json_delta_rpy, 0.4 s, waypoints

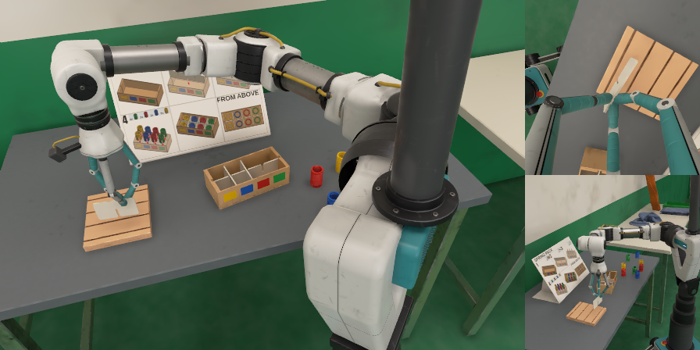R 570 0 114, 1 1 -100, 68 -74 0, 0, tips 0 -6 199, 4 4 199, -4 4 199. Base. Camera -19 341 713, 41 -62 -67, -85 -52 -3

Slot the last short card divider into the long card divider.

{"arm": {"position": {"x": -65.9, "y": -109.5, "z": 9.7}, "rotation": {"roll": -0.3, "pitch": 0.7, "yaw": -26.9}, "grip": 0.15, "thumb": {"thumb_x": 0.0, "thumb_y": 20.2, "thumb_z": -8.9}, "index": {"index_x": -23.0, "index_y": -15.3, "index_z": -13.1}, "middle": {"middle_x": 23.8, "middle_y": -15.2, "middle_z": -13.2}}, "base": {"forward": 0.0, "left": -0.1, "turn_left": 0.0}}
